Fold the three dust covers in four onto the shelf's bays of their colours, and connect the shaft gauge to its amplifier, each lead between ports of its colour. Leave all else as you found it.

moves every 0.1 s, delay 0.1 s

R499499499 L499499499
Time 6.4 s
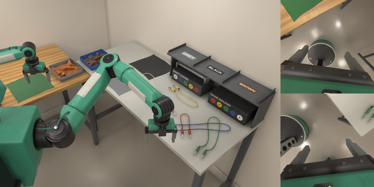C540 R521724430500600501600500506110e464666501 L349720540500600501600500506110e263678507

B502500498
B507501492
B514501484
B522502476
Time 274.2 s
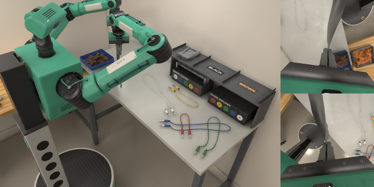C540 R469683556499600506599501512002e518627473 L463685614501600495401500488002e379656647

R500507480498517500500 L535507479502517499500e539498485
R499507481498517499500 L534507479501517499500e535500485
R499507483498517499500 L533507479500517499500
R499506486499517499500 L532506479500517498500
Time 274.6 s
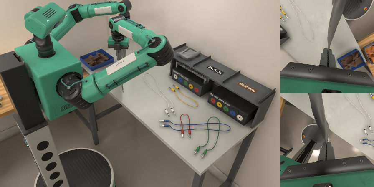C540 R469687547500600504599500487002e518625466 L479688606500600496401501514002e395656641

R499506487499517499500e498494491 L532506478500517498500
R499507488499517499500e497493492 L532506476500517498500
R499506489499517499500 L531506475500516498500
R499507490499517499500 L531507475500517498500
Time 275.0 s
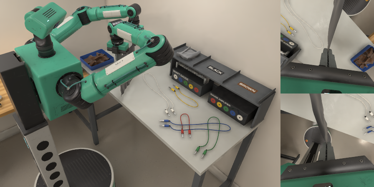C540 R469690542502600502593499462002e517622462 L493691597501600496408502538002e408657634

R500506491499517499500 L530506474499517499500
R501507492499517499500 L529506473499517499500e529501474
R501506493499517499500 L529506472500517498500
R501506494499516499500 L527506472500516498500
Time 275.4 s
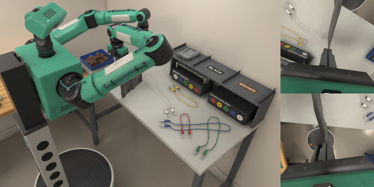C540 R470693538504600500580497441002e516621460 L506694586501600495420504559002e421658624

R501506495499515499500 L524506474499515498500
R501504497499511499500 L518504481499511499500
R500502498500508499500 L511502488500508499500
R499501499 L504501494
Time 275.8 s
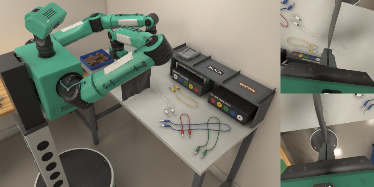C540 R471695536505600498566495425002e516620460 L517697576501600494434505575002e431660613

R498500500500501500500
L498499500
hold
hold
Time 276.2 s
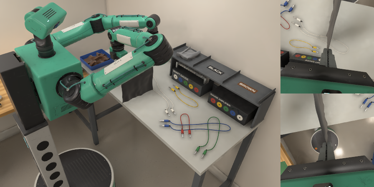C540 R471696536505600498563495423002e516620459 L518697574502600494437505577002e432660611

hold
R498499500 L498499501
R497499501 L497499502
hold
